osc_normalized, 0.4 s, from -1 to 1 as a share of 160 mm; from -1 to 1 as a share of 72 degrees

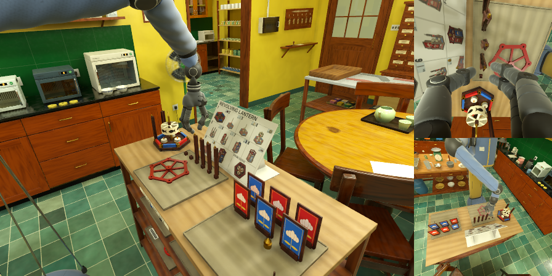R 875 -206 206, -5 0 -100, -100 2 5, 28, tips 0 -26 177, 15 25 178, -15 24 179. Base. Camera 307 -1088 679, 52 72 -45, 80 -60 -5

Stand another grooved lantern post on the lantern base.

[-0.010, -0.001, -0.140, -0.008, 0.005, 0.000, 0.65, 0.000, 0.007, 0.000, 0.000, -0.007, 0.000, 0.000, -0.013, 0.000, 0.000, 0.000, 0.000]
